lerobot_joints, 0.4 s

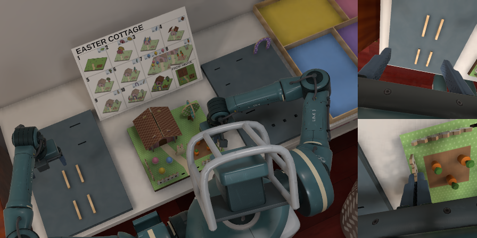R joints 85 39 -103 113 -99 77 -104, 391 -129 49, -1 0 -100, 0 100 0, 3. L joints 127 68 -125 93 -77 89 21, 451 419 216, 0 0 -100, 1 -100 0, 90. Torso joints 380. Base. Camera -272 242 1614, 45 -16 -88, -41 -91 -4
{"right_j1.pos": 85.3, "right_j2.pos": 38.6, "right_j3.pos": -103.1, "right_j4.pos": 112.9, "right_j5.pos": -99.3, "right_j6.pos": 76.9, "right_j7.pos": -104.1, "right_grip.pos": 2, "left_j1.pos": 126.9, "left_j2.pos": 67.7, "left_j3.pos": -125.2, "left_j4.pos": 93.1, "left_j5.pos": -76.8, "left_j6.pos": 88.8, "left_j7.pos": 21.5, "left_grip.pos": 82, "t1.pos": 379.6, "forward.pos": 0.0, "left.pos": 0.0, "turn_left.pos": 0.0}

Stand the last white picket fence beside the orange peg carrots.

{"right_j1.pos": 85.0, "right_j2.pos": 39.3, "right_j3.pos": -103.3, "right_j4.pos": 113.0, "right_j5.pos": -99.7, "right_j6.pos": 76.5, "right_j7.pos": -104.7, "right_grip.pos": 0, "left_j1.pos": 126.9, "left_j2.pos": 67.6, "left_j3.pos": -125.1, "left_j4.pos": 93.1, "left_j5.pos": -76.8, "left_j6.pos": 88.8, "left_j7.pos": 21.5, "left_grip.pos": 82, "t1.pos": 379.6, "forward.pos": 0.1, "left.pos": 0.0, "turn_left.pos": 0.0}
